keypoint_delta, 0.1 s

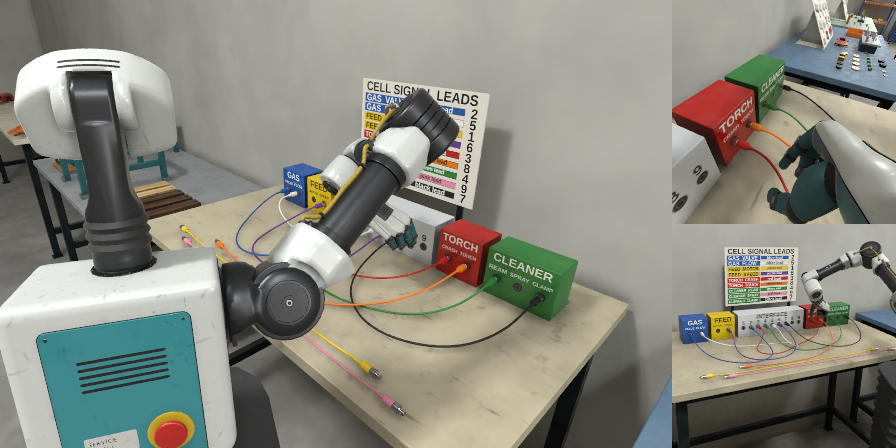R 164 471 929, 34 87 37, 74 0 -68, 13, tips 15 27 124, 15 67 125, 6 43 74, -10 40 66, -21 39 60. Base. Camera 587, 0 42 91, 100 -1 0

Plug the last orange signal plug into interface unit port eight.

R500500500503500497497500503t500500500i500500500m500500500r500500500l500500500 B517550537
